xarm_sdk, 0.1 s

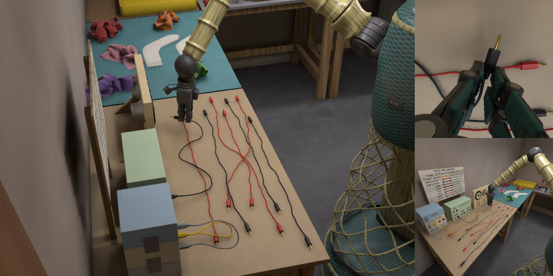R 649 -616 71, 4 -7 -100, -74 -68 2, 13. Base. Camera 1555 804 1193, -47 -66 -59, -80 60 -3
arm.set_servo_cartesian([649.0, -616.5, 71.3, 179.0, -4.4, -47.2])
arm.set_gripper_position(97)
base.move(0.0, 0.0, 0.0)

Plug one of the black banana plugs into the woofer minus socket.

arm.set_servo_cartesian([676.6, -589.5, 58.9, 179.5, -4.6, -33.8])
arm.set_gripper_position(0)
